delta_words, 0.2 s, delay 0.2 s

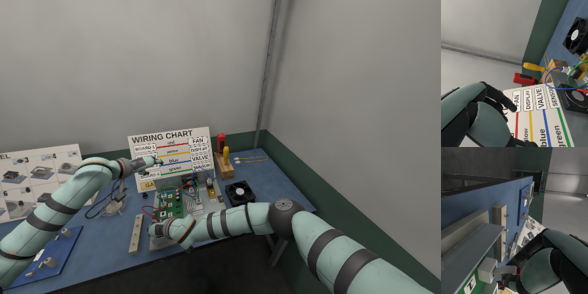R -239 573 307, -28 66 70, -95 -8 -30, 1, tips 9 29 104, 14 46 105, 6 38 53. L -263 398 434, -4 80 60, -78 35 -52, 33, tips 13 -8 104, 13 -71 105, 5 -37 62. Base. Camera 643, 0 56 83, 100 0 0

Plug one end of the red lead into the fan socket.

R right 1 down 4 away 3 tipaway 0 close 1t509525489i505474486m500500500 L away 1 open 1t500500500i500500500m500500500 B500500500
